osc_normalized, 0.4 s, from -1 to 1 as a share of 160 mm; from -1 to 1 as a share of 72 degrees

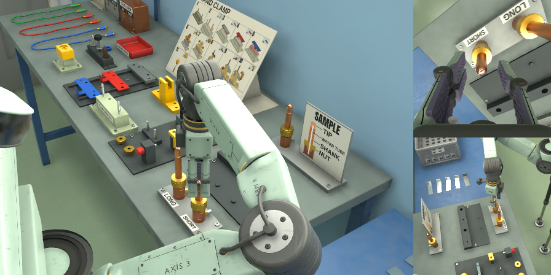R 541 238 986, 0 0 -100, 35 94 0, 46. Base. Camera 283 -483 1633, 29 77 -57, 94 -35 1

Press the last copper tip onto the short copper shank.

[-0.008, -0.004, 0.129, 0.000, 0.000, 0.000, 0.23, 0.000, 0.000, 0.000]
